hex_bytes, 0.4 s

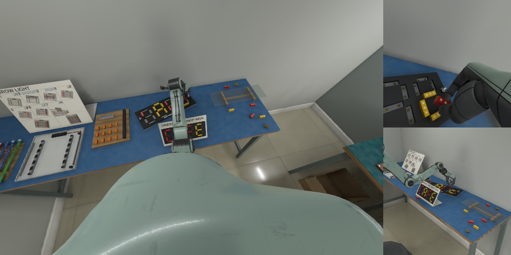R -63 694 681, 1 100 5, 31 -5 95, 0, tips 19 43 149, 21 72 150, 8 53 81, -13 50 71. Base. Camera 799, 0 86 51, 100 0 0

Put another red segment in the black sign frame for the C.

ADF4C07CF7F47D4B15FFF800800800800800800800800800800800800800800800
